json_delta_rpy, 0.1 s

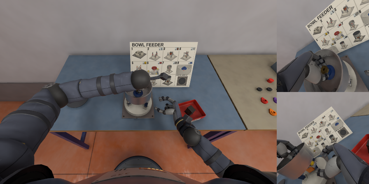R 434 -113 123, 47 82 -31, 87 -50 -1, 46, tips 15 17 124, 24 77 126, 6 77 125, -10 40 66, -21 39 59. L 502 2 171, 0 0 -100, -98 -22 0, 21, tips 16 -27 125, 24 -63 126, 6 -62 125, -10 -43 56, -22 -42 50. Base. Head 0 55. Camera 122 0 680, 57 0 -82, 0 -100 0

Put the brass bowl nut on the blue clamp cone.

{"right": {"grip": 0.47}, "left": {"position": {"x": 0.1, "y": 0.0, "z": -1.3}, "grip": 0.07}}
